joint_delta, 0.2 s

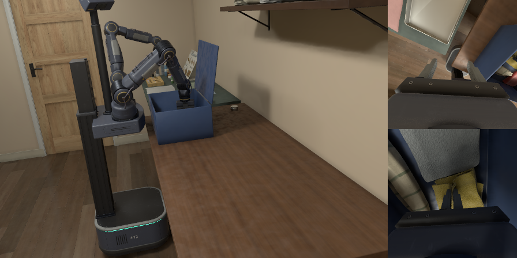R joints -5 52 14 105 -49 41 -23, 439 -76 44, 0 0 -100, 99 -17 0, 4. L joints -14 -2 -23 109 -22 71 18, 348 331 287, 0 0 -100, 34 -94 0, 75. Torso joints 545. Base. Camera 76 -2141 711, 18 93 -33, 97 -22 -8

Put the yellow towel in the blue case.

R496499501501501501503529 B500500500
